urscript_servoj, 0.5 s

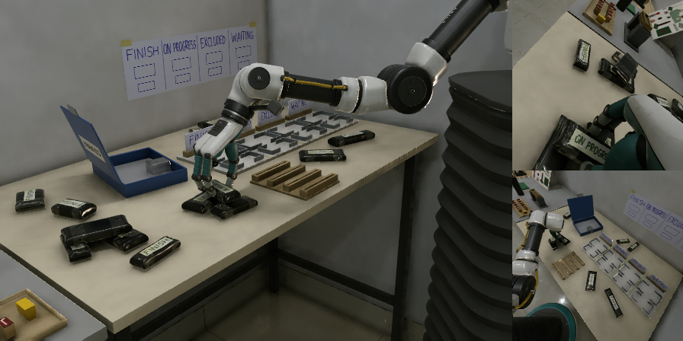R joints 37 -8 66 13 -70 -33, 619 -106 51, 0 0 -100, 82 57 0, 32, tips 15 23 124, 24 70 126, 7 70 125, -10 41 59, -21 39 54. Torso joints 391. Base. Camera 589 896 476, -4 -93 -37, -100 6 -3
servoj([0.6435, -0.1309, 1.1473, 0.2309, -1.2275, -0.5798])
rq_move(171)
set_thumb([0.015, 0.023, 0.124])
set_index([0.024, 0.070, 0.126])
set_middle([0.007, 0.070, 0.125])
set_ring([-0.010, 0.041, 0.059])
set_little([-0.021, 0.039, 0.054])
set_torso([0.391])
set_base([0.000, 0.000, 0.0000])

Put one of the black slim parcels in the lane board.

servoj([0.5350, -0.0696, 1.4042, 0.1727, -1.3218, -0.3789])
rq_move(209)
set_thumb([0.016, 0.044, 0.118])
set_index([0.022, 0.059, 0.123])
set_middle([0.006, 0.060, 0.122])
set_ring([-0.010, 0.042, 0.056])
set_little([-0.021, 0.040, 0.052])
